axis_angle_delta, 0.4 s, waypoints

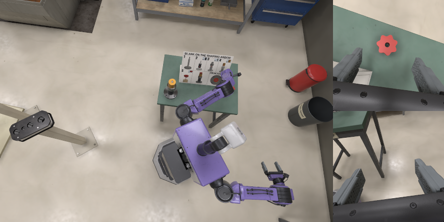R 573 -316 113, 37 81 -46, 91 -42 0, 94. L 652 381 101, 46 -21 -86, -40 -92 1, 94. Base. Camera -191 24 1448, 16 26 -95, 91 -41 3

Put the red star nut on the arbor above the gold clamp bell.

right position: 0.1 0.1 0.1; rotation: 0.08 0.11 0.99 0.4
left position: 2.4 -0.9 -2.6; rotation: 0.01 -0.16 0.99 7.1
base: 0.0 0.0 0.0
